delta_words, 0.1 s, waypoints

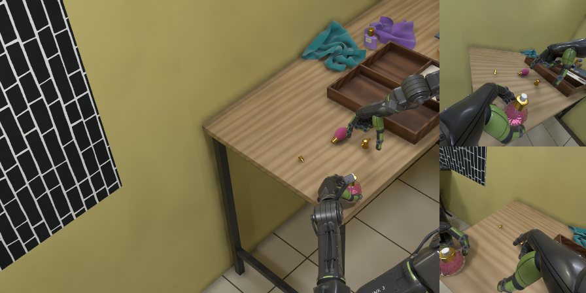R 258 1387 1420, -21 94 -25, -79 -1 61, 55, tips 15 -2 125, 15 95 126, 6 43 74, -10 40 66, -21 40 59. L 202 1450 1285, 66 62 42, 54 0 -84, 49, tips 17 -14 125, 24 -78 125, 6 -80 125, -10 -43 56, -22 -42 51. Base. Camera 1484, -8 69 72, 99 12 0

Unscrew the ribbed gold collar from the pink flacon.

R left 17 up 13 near 41 tipaway 5 ccw 5 tipright 4 close 9t500508499i500494500m500500501r501500500l500499499 L near 1 close 15t501472494i498514498m499515496r500500500l501501501 B501501500
